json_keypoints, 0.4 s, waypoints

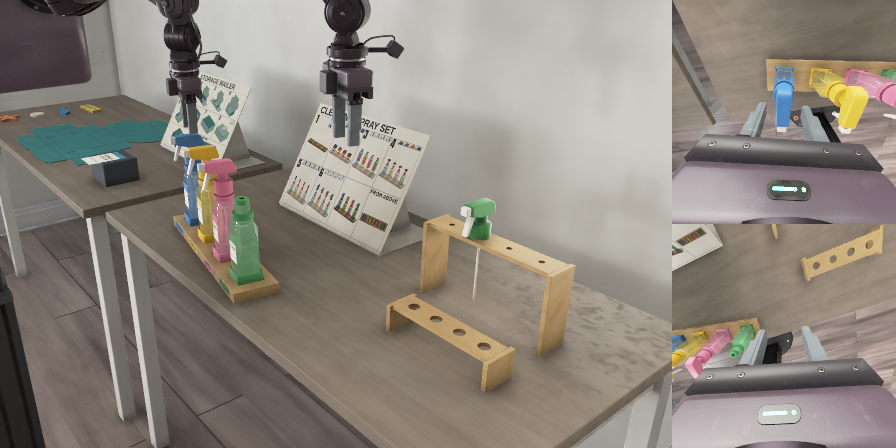R 476 -347 364, -1 0 -100, -27 -96 0, 50. L 452 206 272, 0 1 -100, -26 -96 -1, 50. Base. Camera -249 -1205 679, 58 71 -40, 77 -63 0
{"right": {"points": [476.5, -347.1, 483.8, 484.9, -313.0, 363.8, 466.1, -380.6, 363.8]}, "left": {"points": [452.2, 205.5, 392.2, 443.2, 172.5, 272.0, 461.6, 239.8, 272.5]}, "base": [0.0, 0.0, 0.000]}

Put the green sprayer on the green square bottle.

{"right": {"points": [476.2, -347.3, 483.9, 484.7, -313.2, 363.9, 465.9, -380.7, 363.9]}, "left": {"points": [473.6, 141.2, 418.9, 467.0, 107.6, 298.7, 480.8, 176.0, 299.0]}, "base": [0.0, -0.3, 0.000]}
